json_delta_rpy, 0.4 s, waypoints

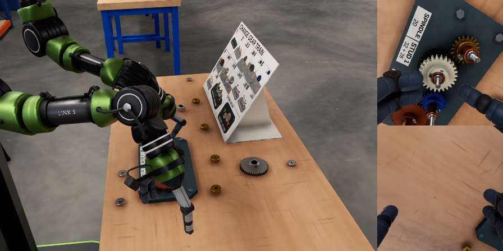R 470 -381 133, -1 0 -100, -61 79 0, 109, tips 0 -64 146, 12 62 147, -12 62 147. L 473 -45 71, 1 0 -100, 92 40 1, 38, tips 0 29 129, 12 -27 131, -12 -27 131. Base. Camera 469 -949 698, 7 84 -53, 99 -10 -2

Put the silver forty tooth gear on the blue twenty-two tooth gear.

{"right": {"position": {"x": 47.9, "y": 50.7, "z": 10.7}, "rotation": {"roll": 0.1, "pitch": -0.1, "yaw": 5.4}, "grip": 0.60, "thumb": {"thumb_x": 0.0, "thumb_y": 18.1, "thumb_z": -1.4}, "index": {"index_x": 0.0, "index_y": -18.7, "index_z": -2.0}, "middle": {"middle_x": 0.0, "middle_y": -18.2, "middle_z": -1.9}}, "left": {"position": {"x": -5.1, "y": 22.4, "z": 70.0}, "rotation": {"roll": 0.4, "pitch": 0.4, "yaw": 4.1}, "grip": 0.31, "thumb": {"thumb_x": 0.0, "thumb_y": 0.4, "thumb_z": 0.3}, "index": {"index_x": 0.0, "index_y": -0.6, "index_z": 0.0}, "middle": {"middle_x": 0.0, "middle_y": -0.3, "middle_z": 0.1}}}
